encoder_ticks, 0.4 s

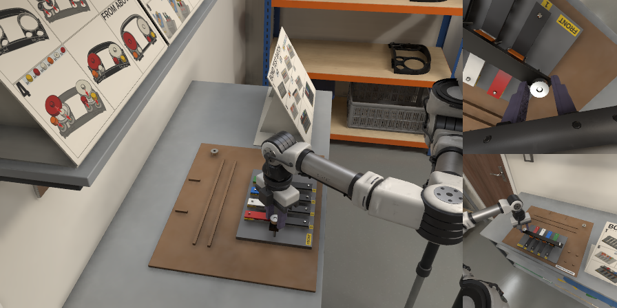R joints -83 96 90 116 85 87 100, 641 182 84, 0 0 -100, -73 68 0, 33. Torso joints 655. Base. Camera 573 1006 915, 17 -78 -60, -98 -20 -2
1109,3137,3073,3371,3017,3043,3181,33,655,0,0,2048

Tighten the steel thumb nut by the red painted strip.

1107,3163,3089,3370,2997,3017,2546,33,655,0,0,2048
